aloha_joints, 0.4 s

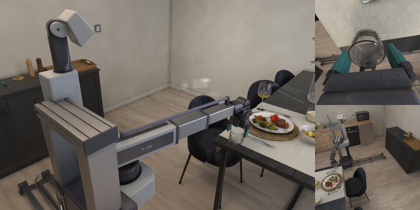R joints 12 170 173 0 -90 -12, 775 -160 24, 0 0 -100, 0 -100 0, 94. Torso joints 537. Base. Camera -403 -638 786, 65 62 -44, 69 -72 0
[0.217, 0.170, 0.173, -0.001, -1.571, -0.217, 1.00, 0.537, 0.000, 0.000, 0.000]

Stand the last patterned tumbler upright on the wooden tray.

[0.217, 0.170, 0.173, -0.001, -1.571, -0.217, 1.00, 0.507, 0.000, 0.000, 0.000]
